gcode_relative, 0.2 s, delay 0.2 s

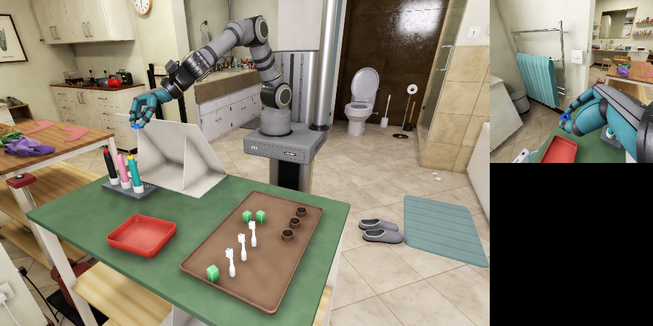R 638 -133 330, 70 13 -70, 18 -98 0, 6, tips 13 25 104, 13 50 106, 6 37 54. Base. Camera 1044 420 507, -78 -46 -43, -49 87 -4

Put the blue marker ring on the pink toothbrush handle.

G91 G1 X-12.2 Y-34.2 Z-6.4 A-0.1 B0.1 C-8.4 S0.0
